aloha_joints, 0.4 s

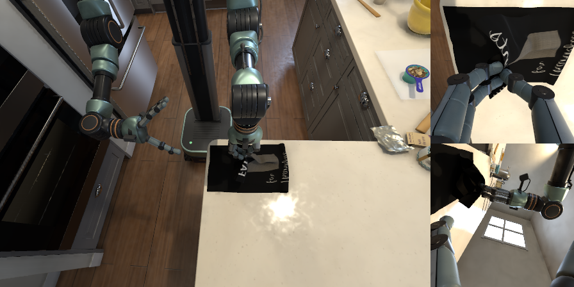R joints 32 -6 45 81 -83 -122, 575 59 1112, 3 100 -8, -33 9 94, 126, tips 0 -78 144, 12 104 128, -12 103 128. L joints 34 3 69 3 -100 -92, 599 265 1036, 4 0 -100, 0 100 0, 0, tips 0 5 146, 12 -7 147, -12 -6 148. Torso joints 935. Camera 859 242 1586, -47 -11 -88, -6 99 -9
[0.587, 0.060, 1.196, 0.055, -1.744, -1.597, 0.00, 0.000, 0.005, 0.146, 0.012, -0.007, 0.147, -0.012, -0.006, 0.148, 0.557, -0.112, 0.793, 1.417, -1.443, -2.123, 1.00, 0.000, -0.078, 0.144, 0.012, 0.104, 0.128, -0.012, 0.103, 0.128, 0.935]

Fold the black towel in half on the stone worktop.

[0.585, 0.056, 1.190, 0.051, -1.735, -1.596, 0.00, 0.000, -0.009, 0.139, 0.012, 0.003, 0.142, -0.012, 0.007, 0.142, 0.558, -0.112, 0.793, 1.417, -1.443, -2.123, 1.00, 0.000, -0.078, 0.144, 0.012, 0.104, 0.128, -0.012, 0.104, 0.128, 0.935]
